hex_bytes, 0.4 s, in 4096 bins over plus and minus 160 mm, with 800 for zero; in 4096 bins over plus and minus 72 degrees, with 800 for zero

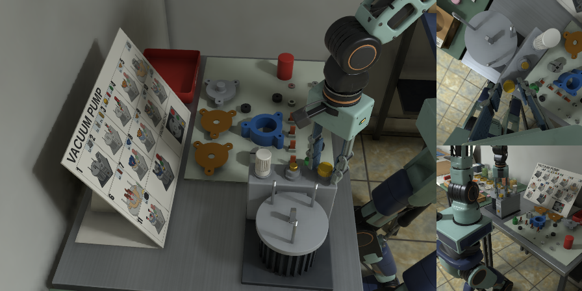R 194 702 602, 0 100 0, -70 0 72, 41. Base. Camera 873, -2 73 69, 100 2 0

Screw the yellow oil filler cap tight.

80C8008008008007F6FD3800800800
